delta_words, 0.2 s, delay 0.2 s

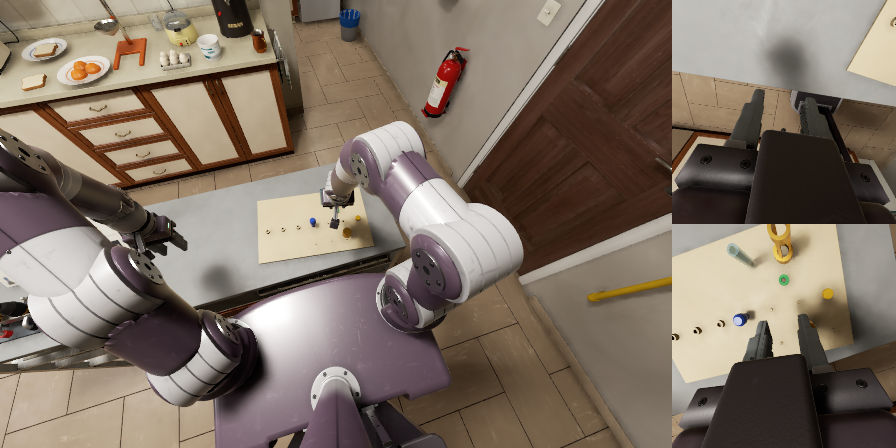R 5 722 454, -2 94 34, 100 -1 6, 32. L -452 645 264, 0 100 0, 96 0 27, 44. Base. Camera 1714, 0 89 46, 100 0 0

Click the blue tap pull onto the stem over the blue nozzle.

R left 1 down 51 away 34 tipaway 3 close 1 L right 0 B500500500
